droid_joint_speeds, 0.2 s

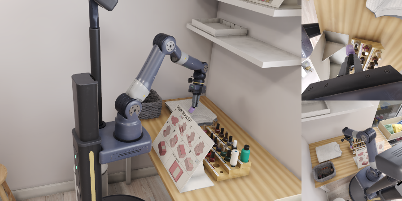R joints -10 40 77 -11 79 86, 504 33 238, -22 -23 -95, 92 27 -28, 15. Torso joints 534. Base. Camera -482 -1271 1034, 42 80 -44, 89 -45 4

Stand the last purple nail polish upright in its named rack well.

[0.08, 0.11, 0.07, -0.44, -0.30, 0.55, 0.91, 0.000, 0.000, 0.000, 0.00]
